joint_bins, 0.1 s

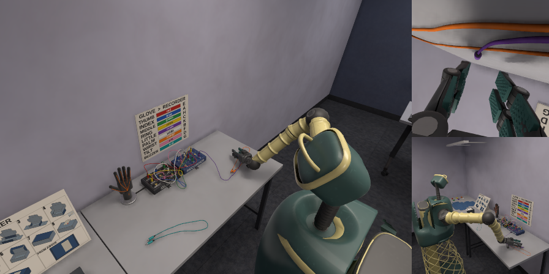R joints 118 55 13 107 -10 59 143, 797 -581 51, 88 -36 -31, 38 93 -1, 42. Torso joints 654. Base. Camera -9 565 1152, 58 -58 -58, -70 -72 3

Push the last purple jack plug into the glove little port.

126 128 128 125 125 125 130 96 128 128 128 128
